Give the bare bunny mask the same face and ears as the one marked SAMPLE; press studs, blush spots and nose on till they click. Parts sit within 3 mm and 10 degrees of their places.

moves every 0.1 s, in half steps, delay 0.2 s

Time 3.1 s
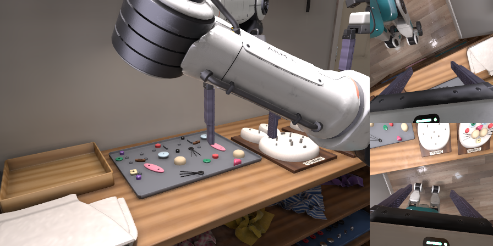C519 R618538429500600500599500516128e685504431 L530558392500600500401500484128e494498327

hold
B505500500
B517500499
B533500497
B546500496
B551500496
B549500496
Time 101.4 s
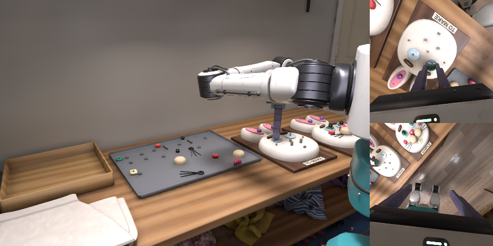C519 R669538447500600500589500454128e724504409 L587602502500600500463500407028e522542466

hold
L500502500
L500490500
L500488500
L502492499
hold
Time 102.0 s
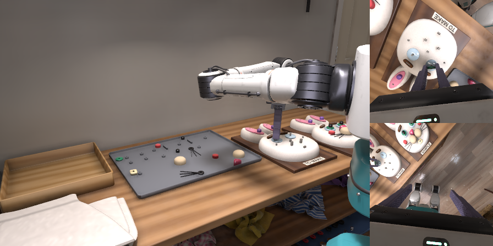C519 R670538447500600500589500454128e724504409 L587601502500600500463500407028e522541466

hold
L488480501501500502500
L471464503502500503500
L441472508503500508500
L412488513503500512500
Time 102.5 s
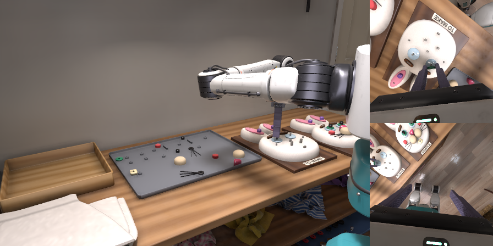C519 R670538447500600500589500454128e724504409 L586598502499600501463500407028e521540465

L401496513504500514500
L398498512507500514500
L398498512507500514500
L399502514506500516500
L403510514504500514500
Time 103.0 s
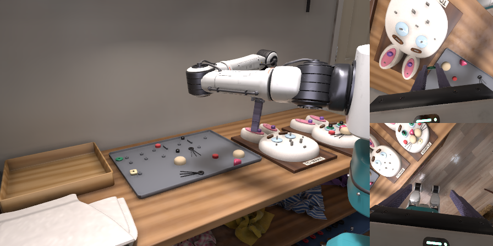C519 R669538447500600500589500454128e724504409 L558595506487599506462501407028e510535453

L412524513504500514500
L442554507506500513500
L476578504505500511500
L494576502
L500562500
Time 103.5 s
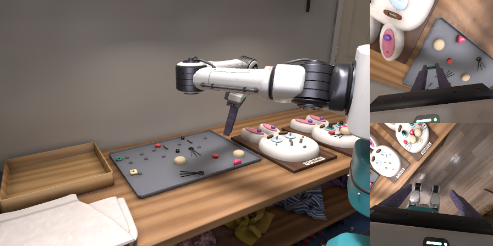C519 R669538447500600500589500454128e724504409 L540604508476597510462500407028e505533447

L502538499
L502520499
hold
L500504500
hold
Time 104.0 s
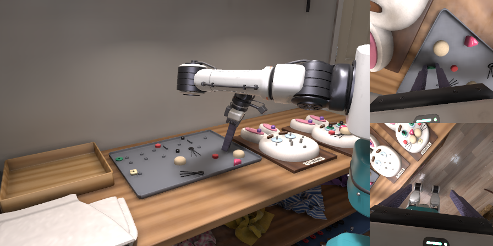C519 R670538447500600500589500454128e724504409 L540615508474596510462500407028e506534448

hold
L500504500500500500514
L500504500500500500511
hold
hold
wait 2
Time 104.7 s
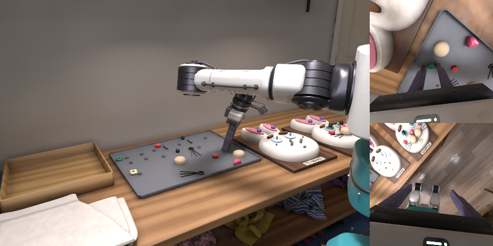C519 R669538447500600500589500454128e724504409 L539616508474596510462500407038e506534448

hold
hold
L500476500
L500454500498500497500
L505448497492500481500
L509456496487500466500
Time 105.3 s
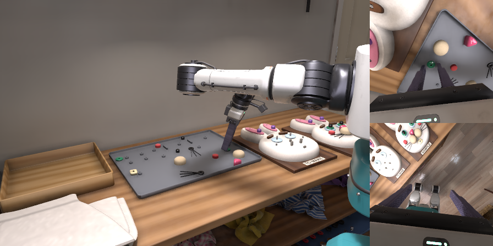C519 R670538447500600500589500454128e724504409 L540611508475596510462500407039e505533447

L509484496487500466500
L509512496490500473500
L506518498493500486500
hold
hold
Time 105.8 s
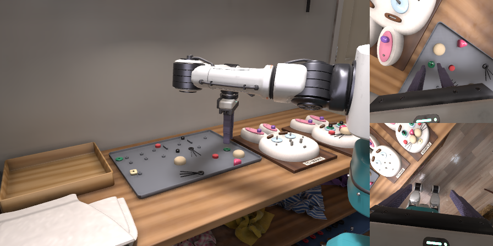C519 R669538447500600500589500454128e724504409 L542608507500600500462500407039e503530443

hold
L496518501
L494536502
L496538501
L498528501500500500494
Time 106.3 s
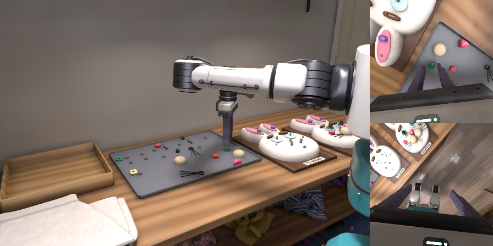C519 R670538447500600500589500454128e724504409 L541612507500600500462500407039e503531444

L500518500
L500510500
L500504500
L500502500
L500500500501500502496
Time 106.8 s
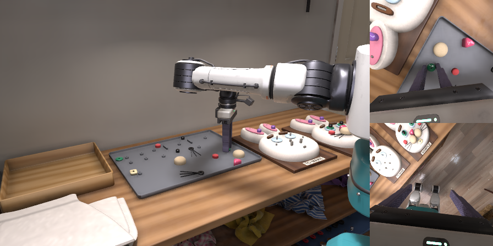C519 R670538447500600500589500454128e724504409 L541616507500600500462500407033e504531444

L500500500
L500500500500500500497
hold
L500500500500500500490
hold
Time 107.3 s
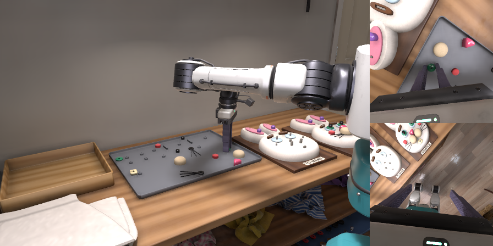C519 R669538447500600500589500454128e724504409 L541616507500600500462500407028e504531444

hold
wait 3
L500474500
L504446499
L527430497
L555430492
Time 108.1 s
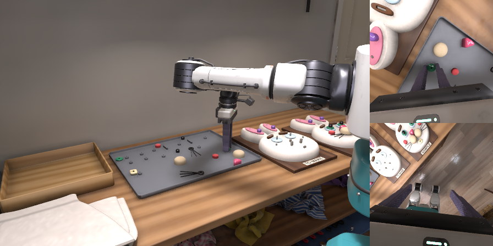C519 R669538447500600500589500454128e724504409 L541611507500600500462500407028e503530443

L577444490
L590462488
L599482487
L602498488e539520556
L602506488
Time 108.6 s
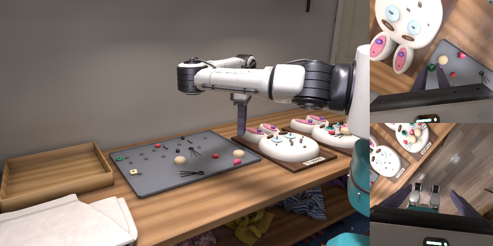C519 R669538447500600500589500454128e724504409 L560598505499600500462500407028e509535452

L600504489
L584506490
L564504491
L534502494
hold
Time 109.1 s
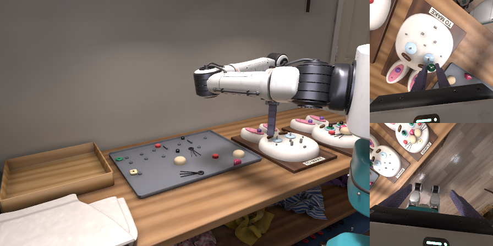C519 R670538447500600500589500454128e724504409 L586599502499600500462500407028e522540466

L500500500501500497500
hold
hold
L500502500
L501506502
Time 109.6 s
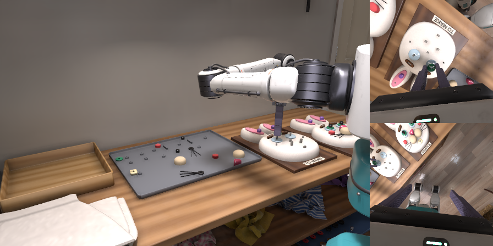C519 R669538447500600500589500454128e724504409 L588599501501600500463501407028e522540466

L501510502
L500512500
L500512500
L500514500
L500516500
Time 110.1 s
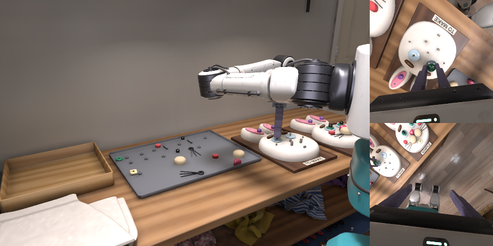C519 R670538447500600500589500454128e724504409 L588601502500600500462500407028e522541466

L500514500
L500508500
hold
hold
L500500500498500501514
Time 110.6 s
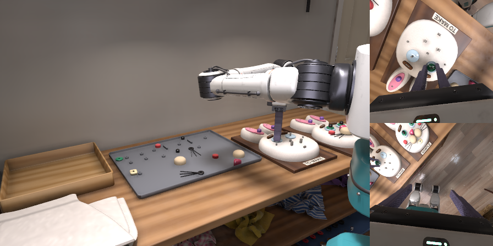C519 R670538447500600500589500454128e724504409 L588604502500600500462500407028e522542466

L500500500498500501509
hold
hold
hold
hold
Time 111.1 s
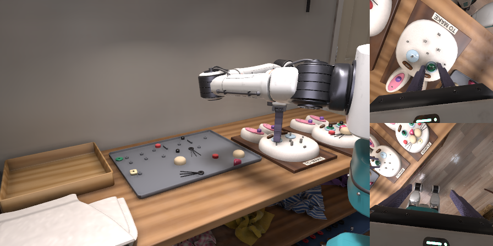C519 R669538447500600500589500454128e724504409 L588604502500600499462500407037e522542466

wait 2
L493476500501498502500
L480454499501496502500
L447460497499490503500
L413480495496486505500
L397496494497484507500
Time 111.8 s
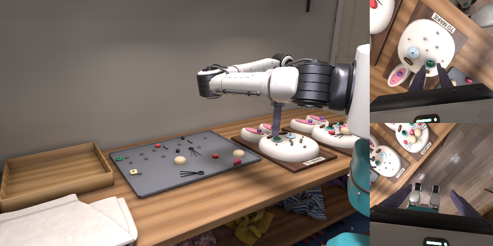C519 R670538447500600500589500454128e724504409 L583597501499600500466500406037e519539464

L396504495497484507500
L396506495497484507500
L393506494497484507500
L393508494500484507500
L393508494500484507500
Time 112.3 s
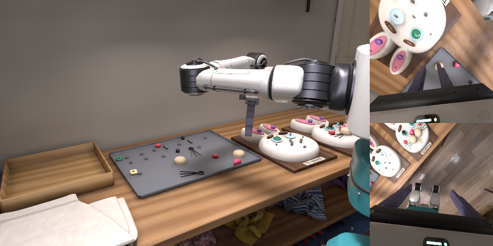C519 R669538447500600500589500454128e725504409 L551598499493600497483495402037e506532448

L394508496498484508500
L396508495498486508500e480482456
L396508495500486507500e483484456
L394508496500484507500e486486461
L394508496500484507500e491490472
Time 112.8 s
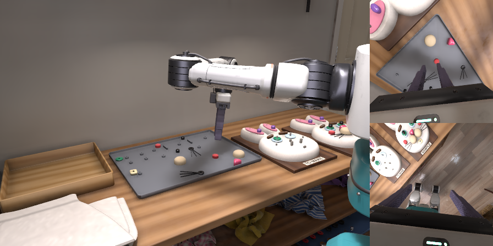C519 R670538447500600500589500454128e725504409 L524600498488599495496494400037e500526434

L396508495500484507504
L396508495500484507500
L395508493501484509500
L396508495501486509500
L394508496501486509504
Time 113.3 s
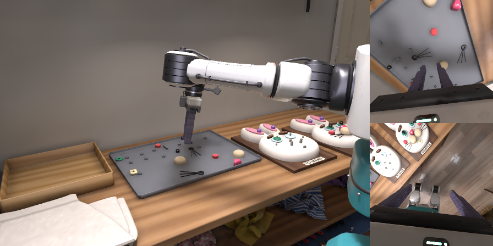C519 R669538447500600500589500454128e724504409 L495602496483598492512494401037e498523428

L394508496501484509497
L396508495501484509500
L396508495501486509500
L394508496503486508500
L394508496504484509500
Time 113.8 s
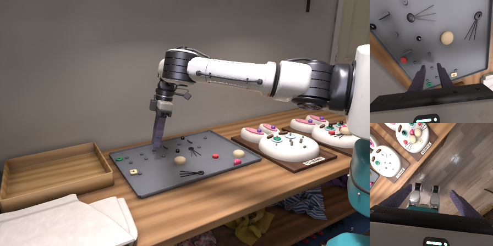C519 R669538447500600500589500454128e724504409 L466604494477597489527496404038e498523430

L400508497502486511500
L414508497501488509500
L434506498502490506504
L464502500
hold
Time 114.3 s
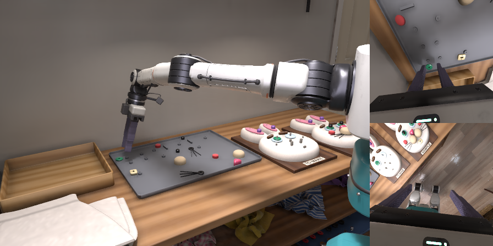C519 R669538447500600500589500454128e725504409 L441606493473595488539499408038e502530441

hold
L501502502499500503497
hold
L500500500500500500500
L500500500500500500507
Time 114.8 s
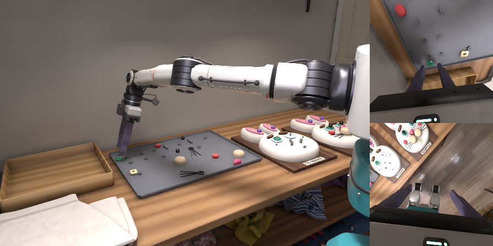C519 R669538447500600500589500454128e724504409 L439606493471595488539500408042e502530441

hold
hold
L488522501
L481540500
L484540501
L489528498500500500494
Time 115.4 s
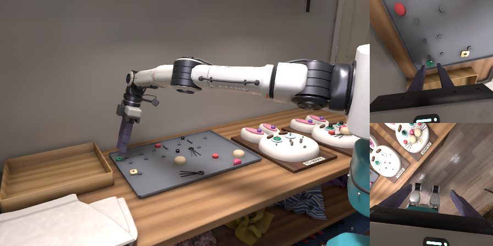C519 R670538447500600500589500454128e724504409 L438610493471595488539500408039e504533445

L493516497
L494510499
L498504501500500500504
hold
L500500500
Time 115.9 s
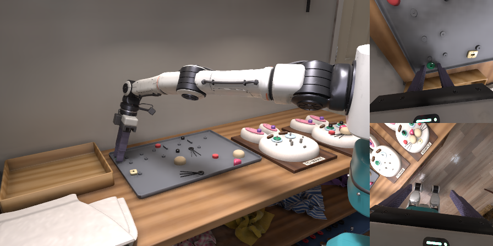C519 R669538447500600500589500454128e724504409 L435616493472595487539500408034e507537449

L500500500502500499496
hold
L499500498500500500497
hold
L500500500500500500490
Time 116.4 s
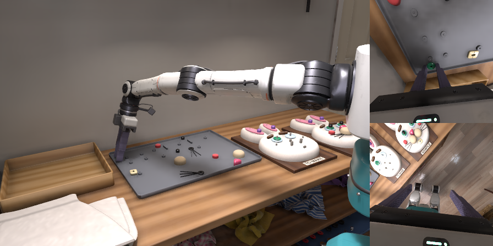C519 R669538447500600500589500454128e724504409 L435615493472595488539500408029e507537449

hold
L500500500
hold
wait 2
L502474499
L507448500
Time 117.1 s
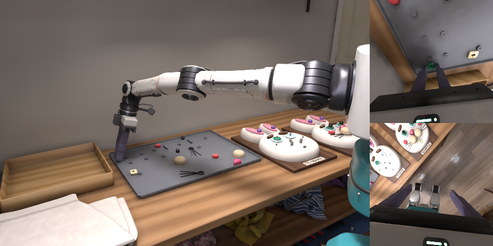C519 R669538447500600500589500454128e724504409 L435616492472595488539500408028e506537449

L531448503500496500500
L558462505500492500500
L578472506500490500500e476474453
L594482507501488497500e484486465
L602492509501486497500e491492475
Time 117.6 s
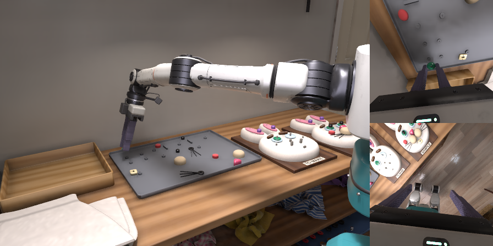C519 R670538447500600500589500454128e724504409 L447604494472595487544501410028e500528437

L606494509501486497500
L606494509501488497500
L606494509498488497500
L606496509498486497500
L608496510501486497500
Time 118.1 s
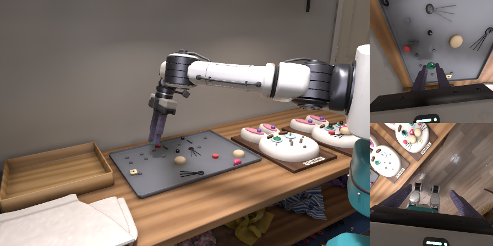C519 R670538447500600500589500454128e724504409 L475601496474595485554501416028e499526433

L608494510501488497500
L606492509499488498500
L605494510499486498500
L605494510499486498500
L605494510499488498500
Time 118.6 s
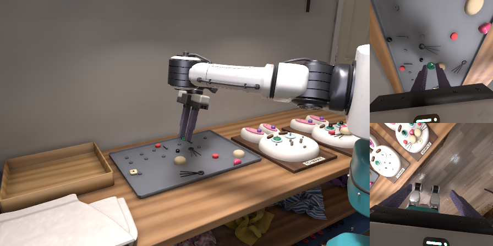C519 R670538447500600500589500454128e724504409 L507599499477596482565501424028e501528439

L605494510499488498500
L605494510499488498500
L605492510499488498500
L605492510500488500500
L604494508500488500500e544516555
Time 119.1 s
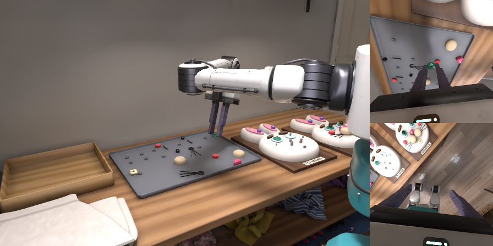C519 R669538447500600500589500454128e724504409 L534598502480596479573500431028e509535452

L605494510499488498500e547510553
L605496510499486498500e555516555
L605502510498486501500e561520553
L605506510500488500500e561504548
L605504510500488500500e565486548
